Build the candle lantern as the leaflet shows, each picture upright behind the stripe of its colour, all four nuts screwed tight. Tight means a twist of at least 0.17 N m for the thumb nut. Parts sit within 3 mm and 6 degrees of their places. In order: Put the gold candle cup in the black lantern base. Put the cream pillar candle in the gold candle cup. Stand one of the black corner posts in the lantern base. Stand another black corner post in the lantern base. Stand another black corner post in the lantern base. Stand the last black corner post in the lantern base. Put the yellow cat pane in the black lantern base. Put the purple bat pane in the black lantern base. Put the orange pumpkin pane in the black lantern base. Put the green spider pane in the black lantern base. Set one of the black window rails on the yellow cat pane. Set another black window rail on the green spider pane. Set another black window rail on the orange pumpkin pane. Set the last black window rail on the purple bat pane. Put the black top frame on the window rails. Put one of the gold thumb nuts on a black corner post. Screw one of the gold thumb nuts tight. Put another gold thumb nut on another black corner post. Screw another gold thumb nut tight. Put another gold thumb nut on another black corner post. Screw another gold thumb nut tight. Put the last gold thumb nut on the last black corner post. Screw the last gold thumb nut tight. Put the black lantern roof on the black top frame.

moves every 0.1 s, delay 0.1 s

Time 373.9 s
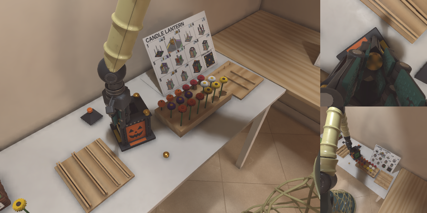C546 R462675401500600499421500561021e514509400

R500499501501551500500
R499499501501551500500
R500499501501551499500
R500499501501551500500
R500499502501552500500
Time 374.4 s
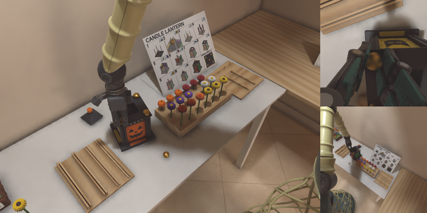C546 R462675401500600500507500600021e511509384

R500499502501552500500
R499498502501551500500e495505466
R499498502501551500500
R500498502501551500500
R500498502501552500500
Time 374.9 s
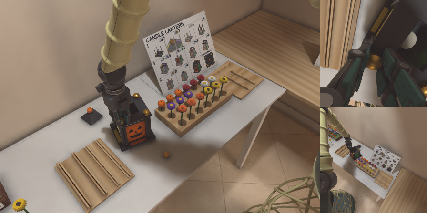C546 R461675401500600499587501550021e508512369

R500498502501552499500
R500498502501551499500e496513461
R500498502501551500500
R500499502501552500500
R501498502501552499500
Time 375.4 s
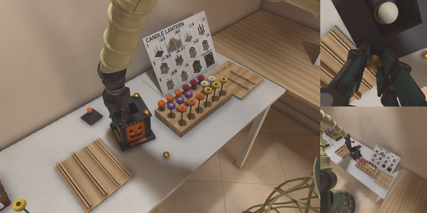C546 R461675401500600499590500455021e507518352

R501498502501544499515e499516468
R501498502501508499512
R501499502501469500500
R501500501501451500500
R500501499501448500500
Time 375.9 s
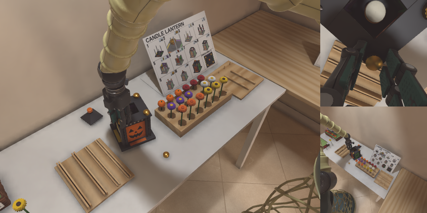C546 R461675402500600500592500460033e507518352

R499500498500448499500
R500499498500448499500e503489528
R501499499500449500500
R501499501500449500500
R501499501499448500500
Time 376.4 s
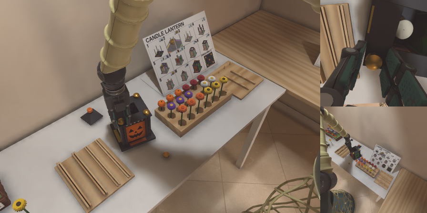C546 R461675401500600501584500555033e508512368

R501500500499448500500
R500500500500449500500
R500499499500450500500e504496523
R500499499500449500500
R500500500500448500500
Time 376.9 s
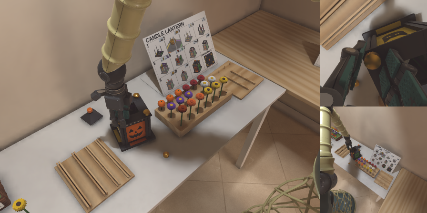C546 R462675401500600500501500600033e511509383

R500500501500449500500
R501500501500449500500
R501500500500449500500
R500499499500449500500
R500499499500449500500
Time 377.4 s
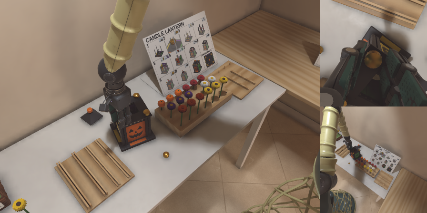C546 R462675402500600500417500556033e514509398

R500500500500449500500
R500500500500449500500
R500500499499456500478
R500500499499493500500
R500500500500532500500
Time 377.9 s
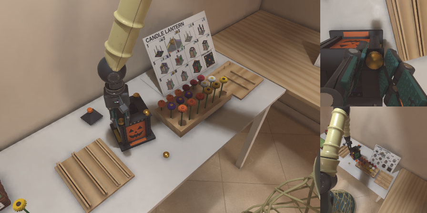C546 R461675402500600499401500489023e516511411

R500500499501549500500e491494468
R500499499501553500500
R500499500500553500500
R500499500500553500500
R499499501500553499500
